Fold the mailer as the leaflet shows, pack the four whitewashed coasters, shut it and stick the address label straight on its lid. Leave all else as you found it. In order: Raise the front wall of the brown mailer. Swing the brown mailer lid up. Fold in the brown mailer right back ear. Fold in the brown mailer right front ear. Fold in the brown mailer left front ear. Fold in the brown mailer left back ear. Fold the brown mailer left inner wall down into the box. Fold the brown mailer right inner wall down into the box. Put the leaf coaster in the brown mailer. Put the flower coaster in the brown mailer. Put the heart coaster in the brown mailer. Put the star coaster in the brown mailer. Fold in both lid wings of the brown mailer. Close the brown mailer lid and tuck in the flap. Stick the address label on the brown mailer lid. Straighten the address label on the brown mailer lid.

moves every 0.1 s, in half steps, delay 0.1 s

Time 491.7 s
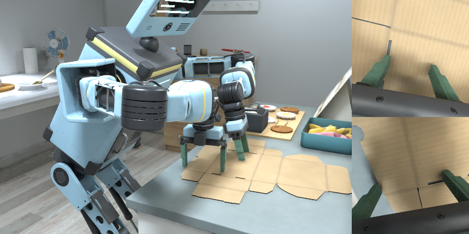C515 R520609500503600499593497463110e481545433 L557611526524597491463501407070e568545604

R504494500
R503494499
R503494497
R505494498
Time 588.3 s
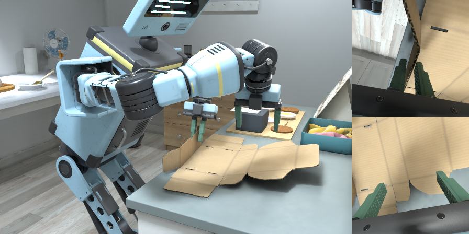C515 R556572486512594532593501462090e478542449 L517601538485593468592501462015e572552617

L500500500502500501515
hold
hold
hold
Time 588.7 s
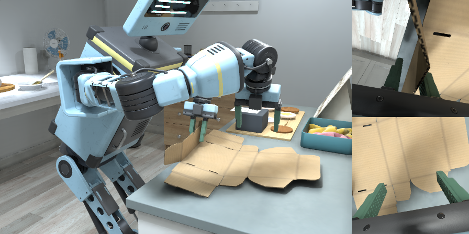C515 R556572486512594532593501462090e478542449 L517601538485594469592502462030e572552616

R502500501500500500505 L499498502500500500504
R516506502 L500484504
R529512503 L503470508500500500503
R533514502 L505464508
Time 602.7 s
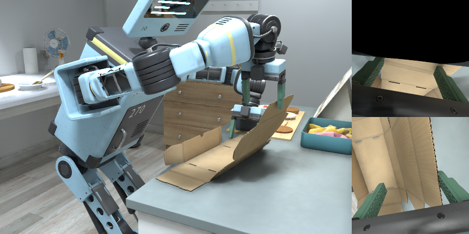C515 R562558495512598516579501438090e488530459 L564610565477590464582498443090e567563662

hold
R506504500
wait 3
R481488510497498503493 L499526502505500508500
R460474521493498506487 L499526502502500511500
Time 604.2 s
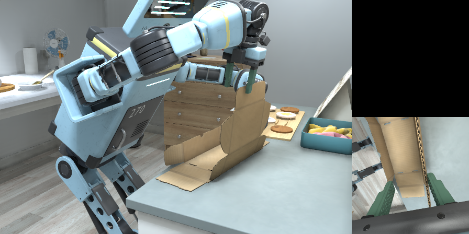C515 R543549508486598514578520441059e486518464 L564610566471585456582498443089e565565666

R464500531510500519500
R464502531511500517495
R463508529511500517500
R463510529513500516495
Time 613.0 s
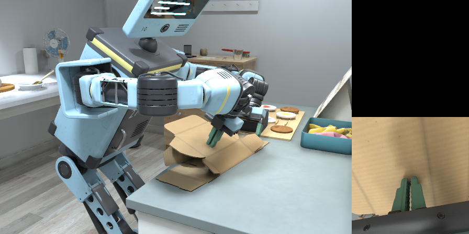C515 R528599522466590528570544444005e488544456 L564610566471585455582498443089e565565666

hold
hold
hold
hold
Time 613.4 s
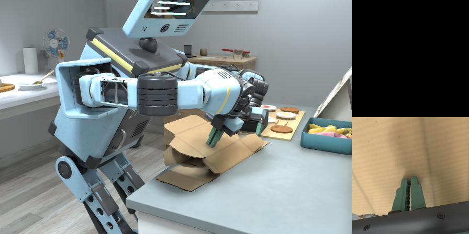C515 R528599522466590528570544444005e488544456 L564610566471585455582498443089e565565666

R507502494508502512500
R511492487515502521500
R508480490517502524500
R497468503514500520504e506498507
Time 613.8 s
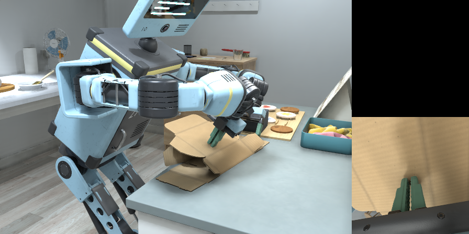C515 R529597521458584535565554446005e489547457 L564610566471585455582498443089e565565666

R481456516511500515500e501488503
R471448525510500513504e493484495
R465444525510500513500e493484495
R463436524508500512506
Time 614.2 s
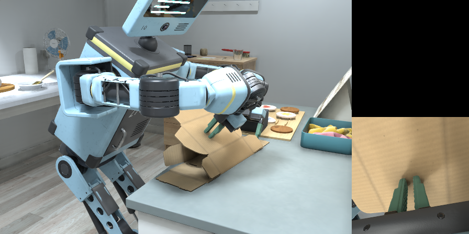C515 R524587524449576541558565451012e488544457 L564610566471584455582498443089e565565666

R465434523509500510500
R467440524507500509508
R468432526501500503500e490462498 Le504510489
R471428525495500496505e489448502
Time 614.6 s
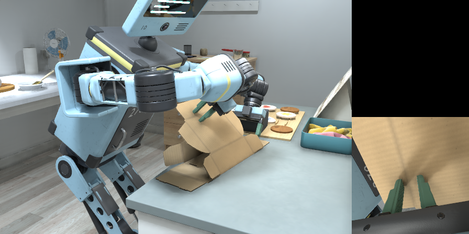C515 R516572530445570545554571455026e486538456 L564610566471585455582498443089e565565666

R496436505491500490500e492452505
R526452482489500485505e498460510
R544462470487500484500e501464513
R545466466487500484506e501466513
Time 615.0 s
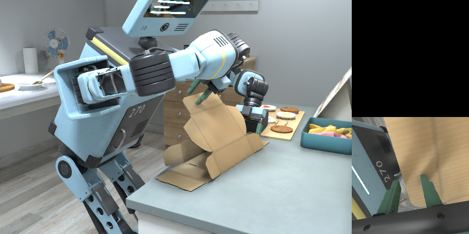C515 R516559530452579539560562450036e485528458 L564610566471585455582498443089e565565666

R544470464487500484500e499470513
R547476462487500484505e499474513
R549482463485500483500
R551482464486500482506
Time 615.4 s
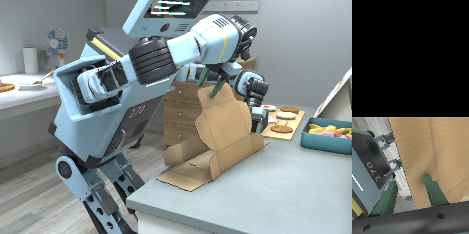C515 R525553522462587531567549444047e485522461 L564610566471585455582498443089e565565666

R551488464485500483500
R549492463485500483507
R549496461485500483500e503484510
R549500461488500482506e499484508
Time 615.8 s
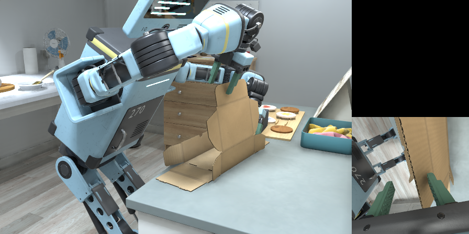C515 R535550514475594521572533439060e487519463 L564610566471585455582498443089e565565666

R546504464490500481500
R542508465493500480507
R542510465496500477500
R542516465498500478505
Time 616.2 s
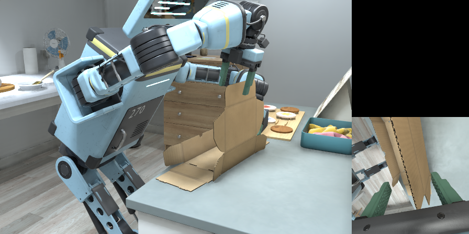C515 R544550507489598514576518437073e485519462 L564610566471585455582498443089e565565666

R541518467497502480500
R538514470498502484500
R525486475497500490500
R509454482500502496500e492476505
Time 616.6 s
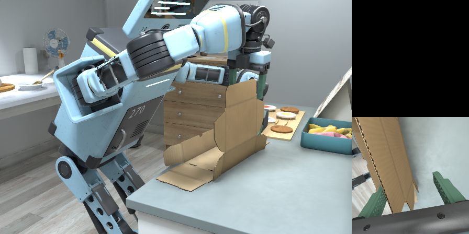C515 R551552500502599513577506437078e484520460 L564610566471585455582498443089e565565666

R490442481503510493500e472470494
R476448478506518490500
R483470483505514493500
R498490495
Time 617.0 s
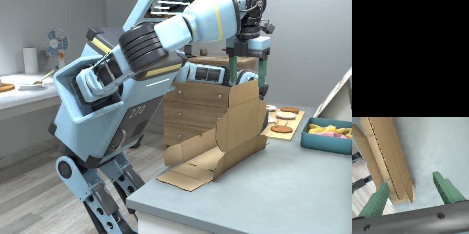C515 R548541496510598514572503430078e477516458 L564610566471585455582498443089e565565666

hold
R504504500
R502504494500502500492 L501522503
R498504478504510501500 L502496507
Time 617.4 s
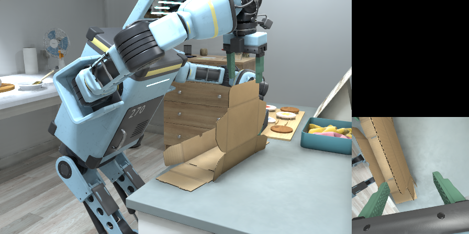C515 R548540496510598514571503430078e477516458 L564610566471585455582498443089e565565666

R493506463508518501483 L500464511510500506494
R487506456508520501500 L496442505509500504500
R481506456508522501492 L487440499509502499489
R481506456508522501500 L484448496511504498500
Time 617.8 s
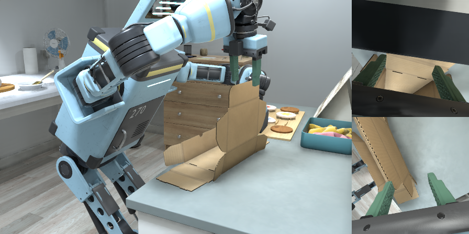C515 R546541488512598518562507422054e472519452 L563602567469586460582503443077e566561664

R483508457509522499492e465508475 L488450493511504498494
R483508457509522499500 L490450492510504497500
R483506457508522501491 L488452491508504497494
R483504457508522501500 L472472485508504497500
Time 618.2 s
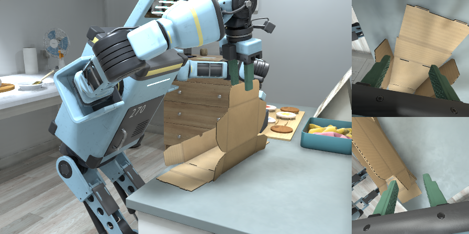C515 R542543478515596522547513413038e464521447 L561590565470590468580505441064e569555658

R484502457508522501492 L453490477506504496494
R484504457508520501500 L444498472506502496500e511484461
R483506457508520501492 L444496472504502495494
R481506454506522500500 L443496469504502495500
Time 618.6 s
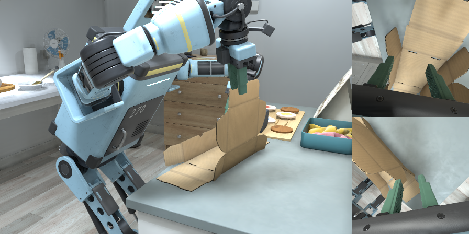C515 R538543469518595526533519407021e458524444 L551588560472592473579506439052e571551650

R481508454508524501493e466508487 L443498469504502495494
R480516458510524502500 L445498470504502495500
R478524463512526502495 L450500474504502495500
R473528464513528505500 L467516485
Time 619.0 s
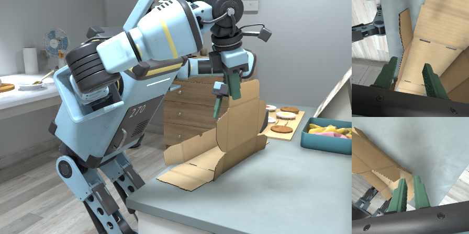C515 R534546459522593528515526405007e450527441 L538587554476594476578505438046e573549639

R469528464513528505493 L487528495
R470530467513528505500 L496522500
R475528471512526502500 L500508500
R484518481508516501500
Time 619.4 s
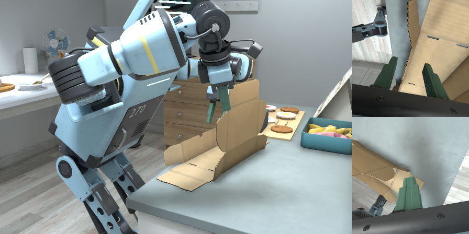C515 R528552451526591533494535407000e441533438 L535591553476594477578504438046e573551638

hold
hold
hold
R500502500
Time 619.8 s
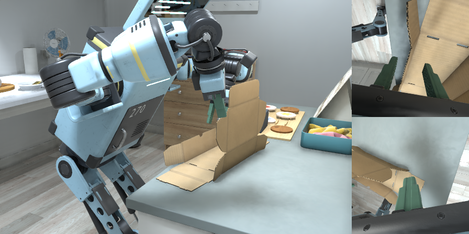C515 R527554450527590534489538408000e440533438 L535591553476594477578504438046e573551638

hold
L497508497500500500495
L493524495
R500500500 L490536492498502499496
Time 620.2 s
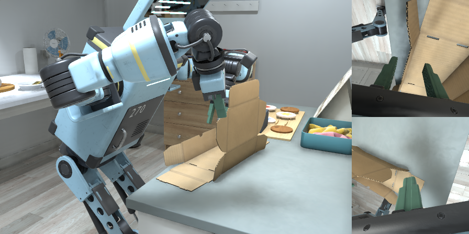C515 R527554450527590534490537408000e440533438 L535592552476594477578504438041e573552637

L493538491
L494538489497500497495
L492538488497500497500e501514492
Re499494502 L489538489498502499496e499514491
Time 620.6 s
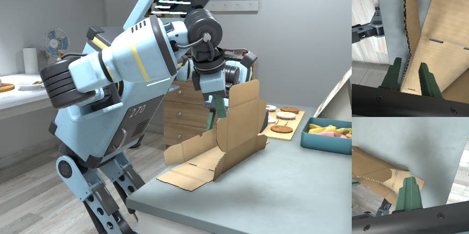C515 R527554450527590534490537408000e440534438 L533601550477594475578502437032e573556635

L491538490498502499500
L495530492
L497514497498500499500
L500502500
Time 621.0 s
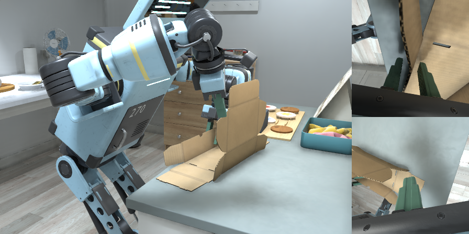C515 R527554450527590534490537408000e440533438 L531608548477594474577501436028e573560634

hold
hold
L500502500
L501504498
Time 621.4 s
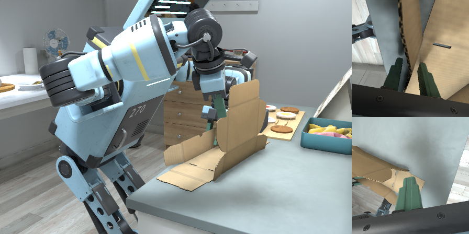C515 R527554450527590534490537408000e440533438 L532608548478594474577501436028e573560634

L501506498
L499506497
L498506499
L500506500
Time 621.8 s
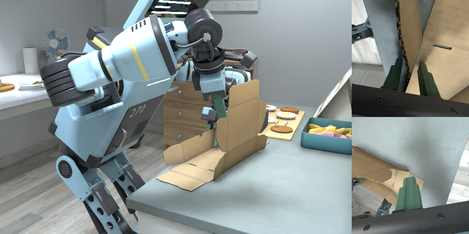C515 R527554450527590534490537408000e440533438 L531609548478594474577501436028e573561634

L500506500
L501506498
L499506497498500499500
L500500500500500500500
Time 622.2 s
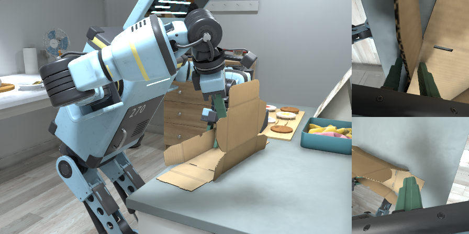C515 R527554450527590534490537408000e440533438 L531610547478594473577500436028e573561634

hold
hold
hold
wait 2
L503500497498500499493
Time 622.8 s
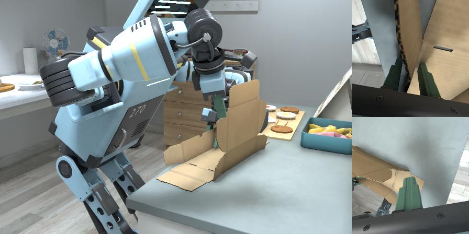C515 R527554450527590534490537408000e440533438 L531610548478594474577501436028e573561634

L505500498498500499486
L505500498
L503500497500500500494
L504502495
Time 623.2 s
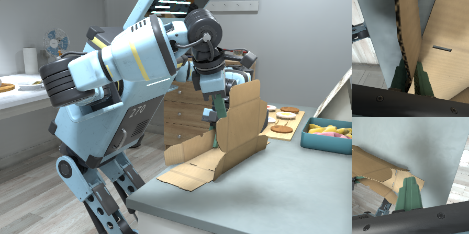C515 R527554450527590534490537408000e440533438 L532610547478594473577500436007e573561634

L504502495500500500495
L503502497500500500494
L503502499
hold
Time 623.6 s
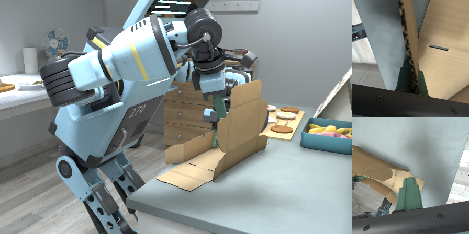C515 R527554450527590534490537408000e440533438 L533610546478594473577500436003e573561633

hold
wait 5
R506512485504500500500 L501500498
R511522472510502502500
R515528467512502502500 L498500489500496500500
